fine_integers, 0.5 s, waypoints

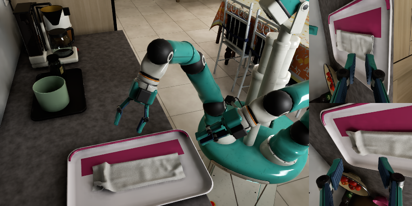R 575 -337 150, 51 -19 -84, -40 81 -43, 60. L 476 -133 100, 39 -72 -58, -31 49 -82, 17. Camera 1006 -13 659, -69 -37 -63, -47 88 -1
57485,-33693,14990,-7126,25459,-4585,6014,47581,-13333,9984,-6978,25211,-13226,1680

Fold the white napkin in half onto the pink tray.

55731,-33821,16058,-6808,25518,-3896,6013,46735,-11884,12393,-6217,25809,-13214,1680
